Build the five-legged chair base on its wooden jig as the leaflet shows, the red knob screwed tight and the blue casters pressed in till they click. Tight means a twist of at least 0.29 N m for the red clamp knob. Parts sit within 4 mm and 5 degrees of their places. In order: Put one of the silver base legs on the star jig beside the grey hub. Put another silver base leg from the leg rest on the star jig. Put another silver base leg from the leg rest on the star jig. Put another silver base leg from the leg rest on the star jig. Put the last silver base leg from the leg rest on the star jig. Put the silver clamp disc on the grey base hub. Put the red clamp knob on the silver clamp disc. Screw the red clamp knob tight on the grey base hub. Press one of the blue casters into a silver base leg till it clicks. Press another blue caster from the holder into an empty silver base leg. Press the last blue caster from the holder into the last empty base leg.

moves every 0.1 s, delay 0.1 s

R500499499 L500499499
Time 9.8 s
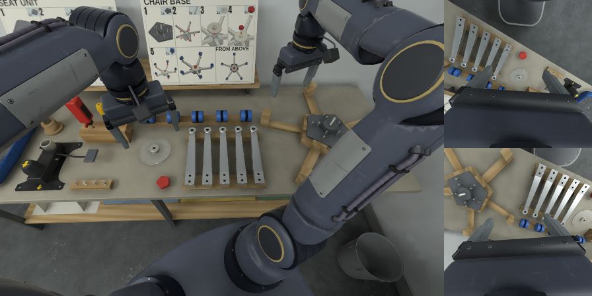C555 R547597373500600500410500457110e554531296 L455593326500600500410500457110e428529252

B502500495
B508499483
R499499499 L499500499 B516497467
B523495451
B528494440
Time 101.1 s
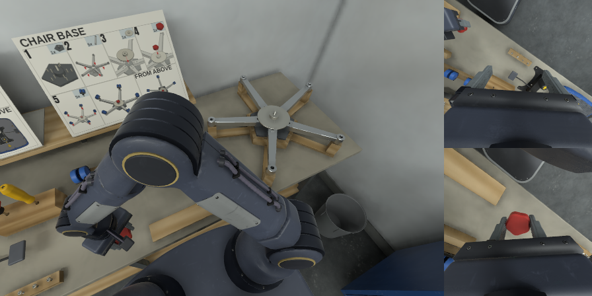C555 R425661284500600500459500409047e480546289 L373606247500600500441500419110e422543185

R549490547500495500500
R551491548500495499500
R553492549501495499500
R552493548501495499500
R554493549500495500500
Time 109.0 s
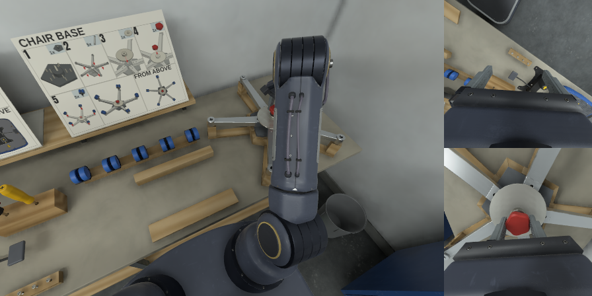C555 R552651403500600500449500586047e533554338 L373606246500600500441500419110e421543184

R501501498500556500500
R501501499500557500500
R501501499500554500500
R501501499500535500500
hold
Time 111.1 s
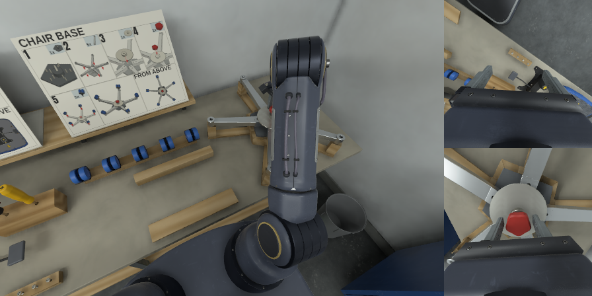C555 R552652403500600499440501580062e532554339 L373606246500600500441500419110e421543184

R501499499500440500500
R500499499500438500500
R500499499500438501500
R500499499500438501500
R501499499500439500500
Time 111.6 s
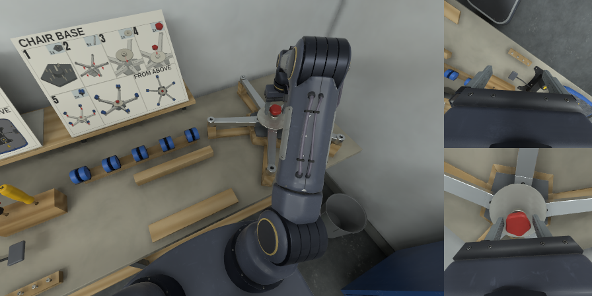C555 R552652403500600499401500483062e541553337 L373606246500600500441500419110e421543184

R501500499500439500500
R500500499500439500500
R500499499500439500500
R500498499501439500500
R501498499500439500500
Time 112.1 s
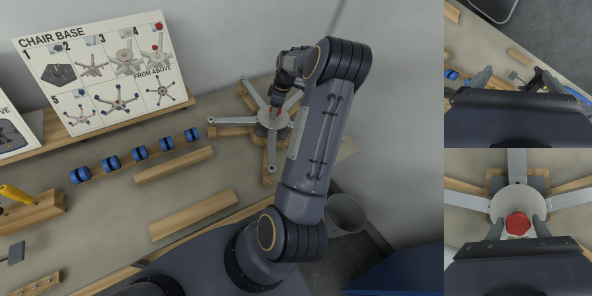C555 R552652403501600500470500405062e549553336 L373606246500600500441500419110e421543184

R501499499500439500500
R500500499500438500500
R500499499500443501460
R500499499500463501460
R500499499500484500460
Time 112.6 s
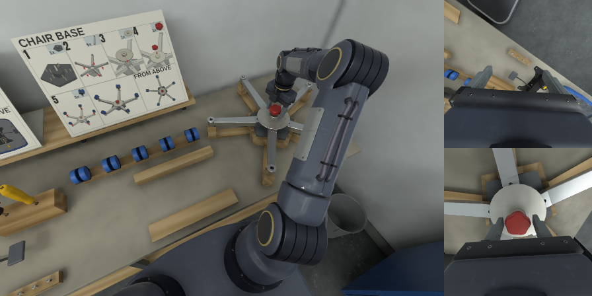C555 R552651403500600500567500426062e556555335 L373606246500600500441500419110e421543184

hold
R500499499500500500460
R501499499500501500490
R501499499500505500490
R501499499500525500490
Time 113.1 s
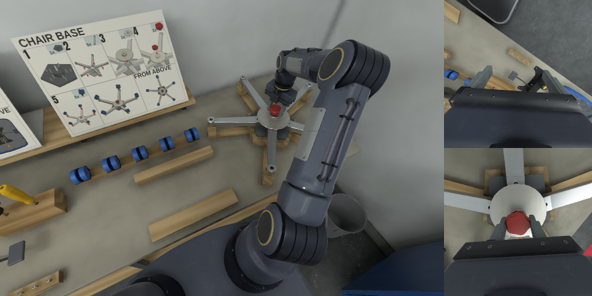C555 R552652403500600500571500430047e557555335 L373606246500600500441500419110e421543184

R501499499500547500500
R501499499500559500500e484495502
R501499499500562500500
R501499499500561500500
R501499499500561500500
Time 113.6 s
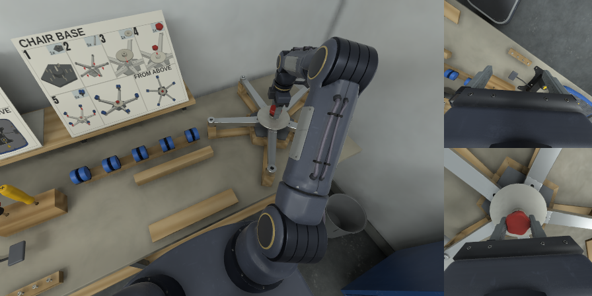C555 R552652403500600500491500400047e551554335 L373606246500600500441500419110e421543184

R501499499500562500500
R501499498500562500500
R501499498500562500500
R501499498500562500500
R501500498500562500500
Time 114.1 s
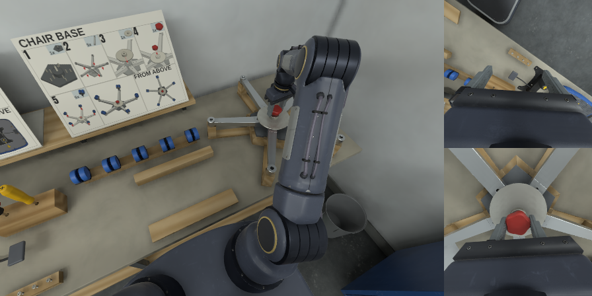C555 R552652403500600500408500462047e544553336 L373606246500600500441500419110e421543184

R501500498500562500500
R501500498500562500500
R501499498500562500500
R500499498500561500500e480503503
R500500498500561500500
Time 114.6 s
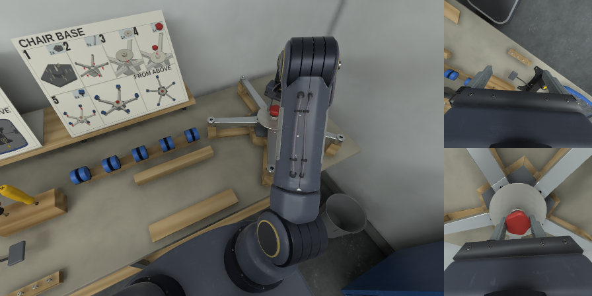C555 R552652403500600500424500565047e537553338 L373606246500600500441500419110e421543184

R500499498500562500500
R500499498500562500500
R500499498500563500500
R500499499500557500500
R500499499500537500500
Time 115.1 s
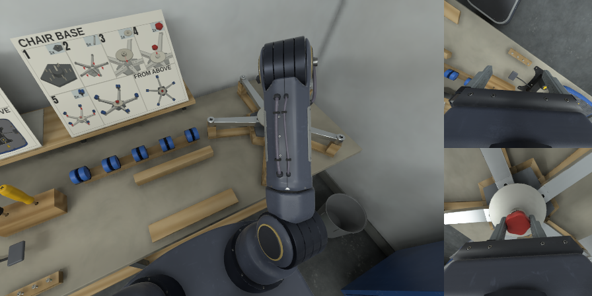C555 R552652403500600500524500597047e527555339 L373606246500600500441500419110e421543184

hold
R500499499500503500500
hold
hold
R500499499500500500515
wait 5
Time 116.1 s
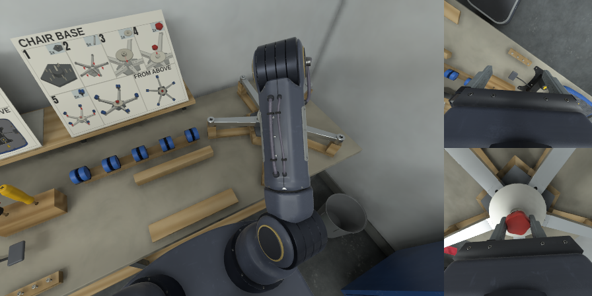C555 R552652403500600500545500589047e524556340 L373606246500600500441500419110e421543184

hold
hold
R501500499500496500500
R501500499500475500500
R501499499500453500500
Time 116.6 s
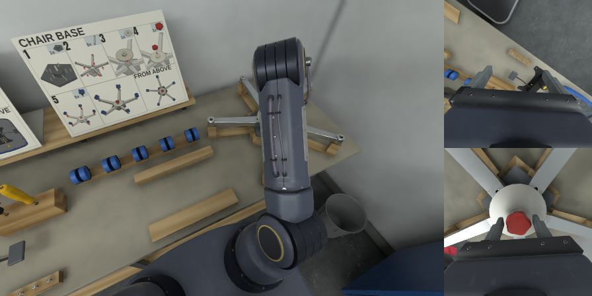C555 R552652403500600500543500590062e525556340 L373606246500600500441500419110e421543184

R501498499500441500500
R501499499500440500500
R500499499500438500500
R500499499500439500500
R501499500500439500500e514499498
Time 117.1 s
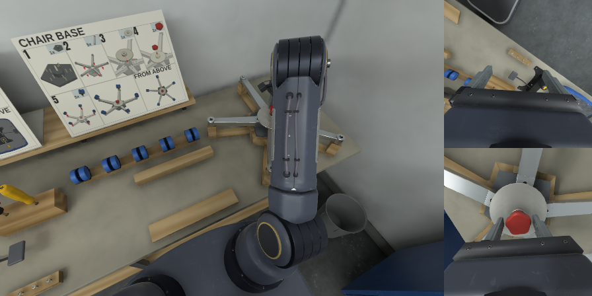C555 R552652403500600500450500586062e533554338 L373606246500600500441500419110e421543184

R501500500500439500500
R500500499500439500500
R501499498500438500500
R501499499500439500500
R501499499500439500500
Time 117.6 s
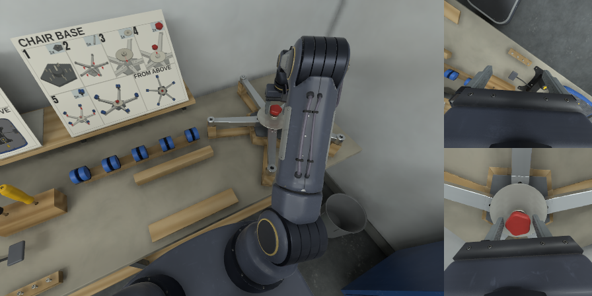C555 R552652403500600500400500494062e541553337 L373606246500600500441500419110e421543184

R500500499500438500500
R500499499500438500500
R500499499500438500500
R501499499500438500500
R501500499500438500500
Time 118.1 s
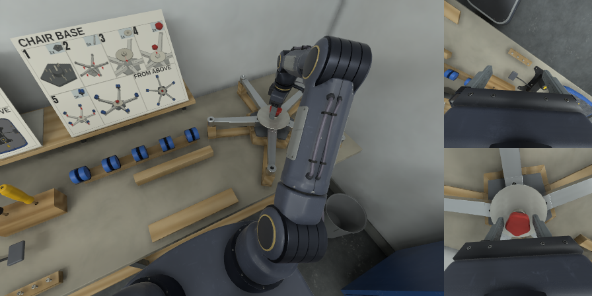C555 R552652403500600500459500409062e549553335 L373606246500600500441500419110e421543184

R500499500500439500500
R499499499500439500500
R500499499500443500460
R501500499500464500460
R500500499501485500460
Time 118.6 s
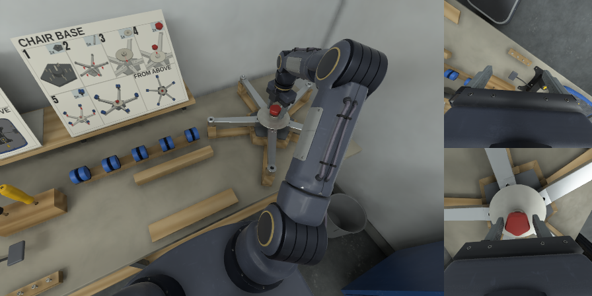C555 R552652403500600500562500421062e556555335 L373606246500600500441500419110e421543184

R500499499
R500499499500500500460
R501499498500501500490
R501499498500505500490
R501499498499525500490
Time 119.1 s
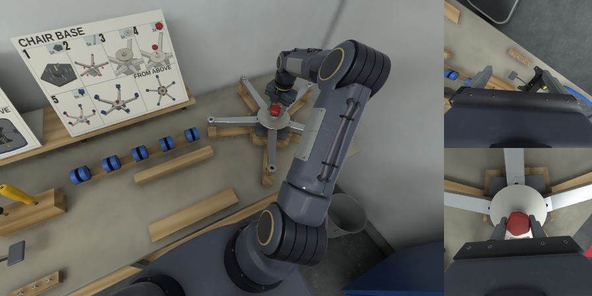C555 R552652403500600501572501430047e557555334 L373606246500600500441500419110e421543184

R501499498500547500500e487496502
R501499499500560500500
R501499499500561501500
R501499499500562501500
R501499499500563500500
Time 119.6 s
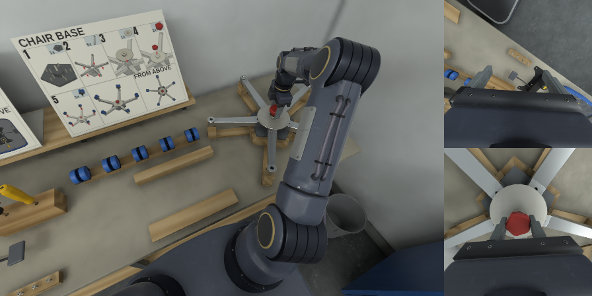C555 R552652403501600501504500400047e552554335 L373606246500600500441500419110e421543184

R501499499500563500500
R501499499500561500500
R501499499500562500500
R501499499500561500500
R501499499500561500500
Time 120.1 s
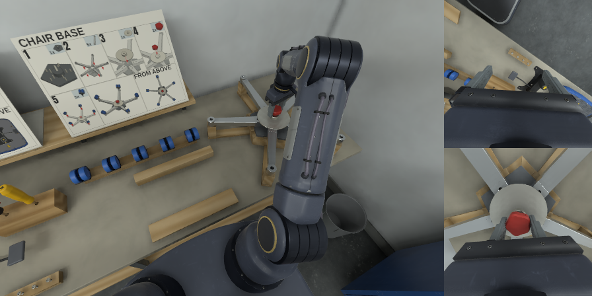C555 R552652403501600500412500453047e545553336 L373606246500600500441500419110e421543184

R501499499500561500500
R501499499500562500500e481501503
R501499499500562500500
R502499499500562500500
R502499499500561500500
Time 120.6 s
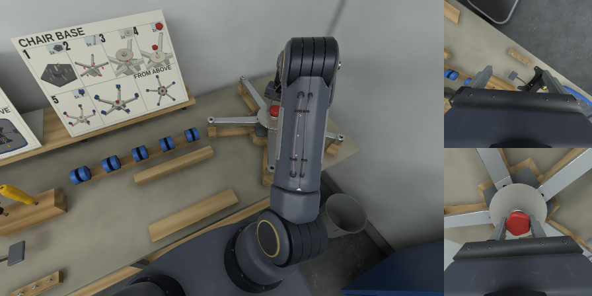C555 R552652403500600499418500557047e536554338 L373606246500600500441500419110e421543184

R502499499500563500500
R502498499500562500500
R502498499500562499500
R502498498500558499500
R502498498500536500500
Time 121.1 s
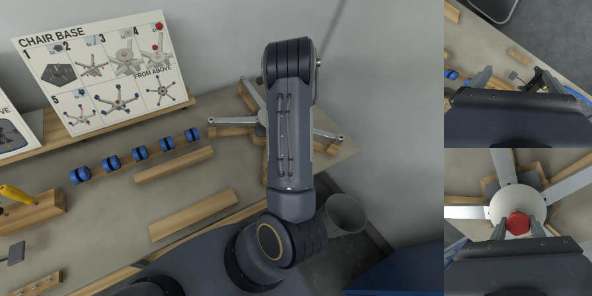C555 R552652403499600500514500599047e528555339 L373606246500600500441500419110e421543184

R502498498500514500500
hold
hold
R502498498500500499515
hold
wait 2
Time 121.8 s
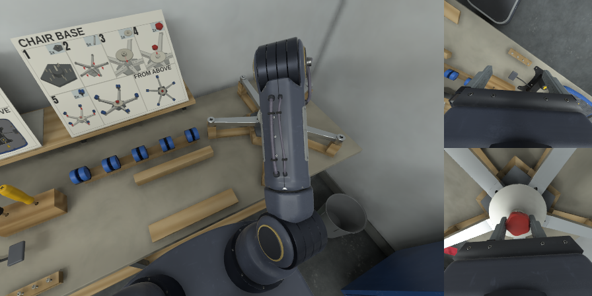C555 R552652403499600500545500589047e525556340 L373606246500600500441500419110e421543184

hold
hold
R499500500500495500500
R500499500500475500500
R501499499500453500500
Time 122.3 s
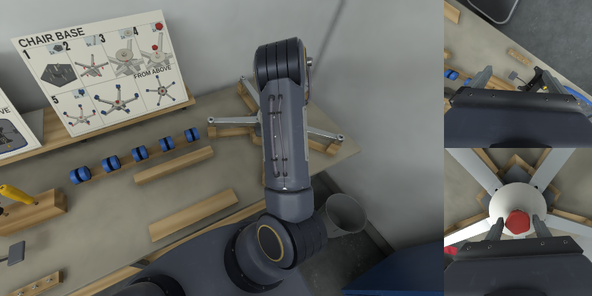C555 R552652403500600500543500590062e525556340 L373606246500600500441500419110e421543184

R501499499500441500500e515496497
R500500498500438500500
R499499499500439500500
R500499499500438500500
R501499500500439500500
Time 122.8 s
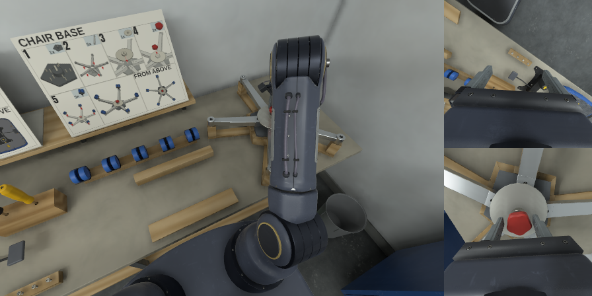C555 R552652403500600500449500586062e533554338 L373606246500600500441500419110e421543184

R501499499499438500500
R501499499499439500500
R500499499500439500500
R501499499500437500500
R500499499500439500500
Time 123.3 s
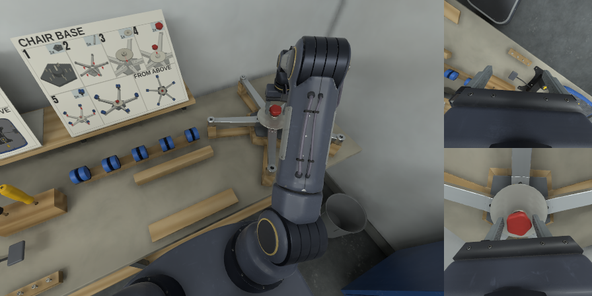C555 R552652403501600500400501495062e542553337 L373606246500600500441500419110e421543184

R500500499500439500500
R500500499500438501500e512500498
R501499499500438500500
R501499499500438500500
R500500499500439500500
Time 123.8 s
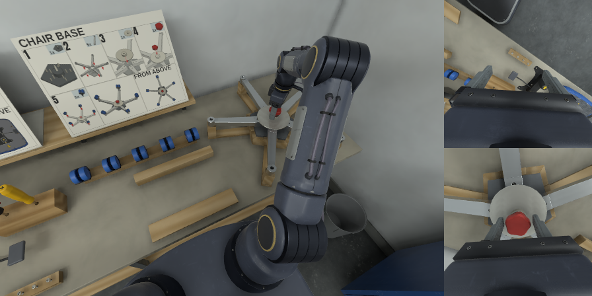C555 R552652403501600500460500408062e549553336 L373606246500600500441500419110e421543184

R500500499500438500500
R500499499500439500500
R500499499500442500460
R500499500500463500460
R500500500500484500460
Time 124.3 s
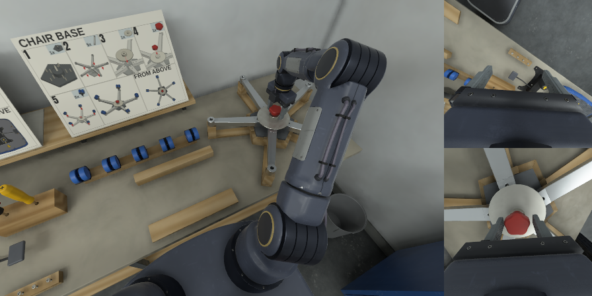C555 R552652403500600500561500421062e556555335 L373606246500600500441500419110e421543184

hold
R500499499500500501460
R501499498500501500490
R501499498500505500490
R501499498500525500490
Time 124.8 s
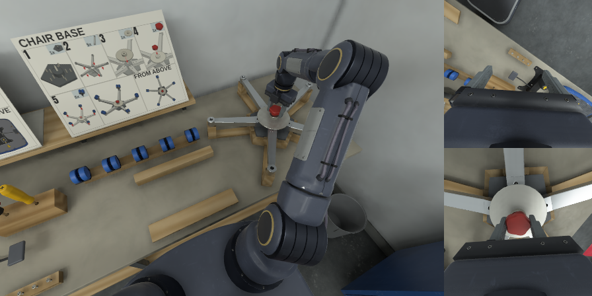C555 R552652403500600500572500430047e557555335 L373606246500600500441500419110e421543184

R501499498500547500500
R501499498500559500500
R501499499500563500500
R501499499500563500500
R501499499500563500500
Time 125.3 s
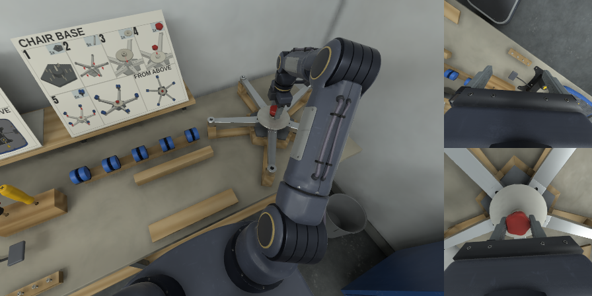C555 R552652403500600500504500400047e552554335 L373606246500600500441500419110e421543184

R501499498500563500500
R501499498500563500500
R501499498500561500500
R501499498500562500500
R501499498500562500500e480500503
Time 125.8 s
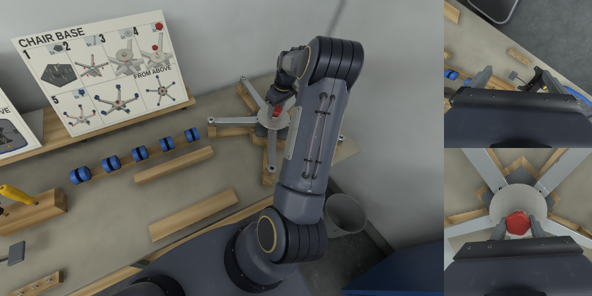C555 R552652403500600500412500452047e545553336 L373606246500600500441500419110e421543184

R501499498500561499500
R501499498500562500500
R501499498500562500500
R501499498500561500500
R500499498500562500500
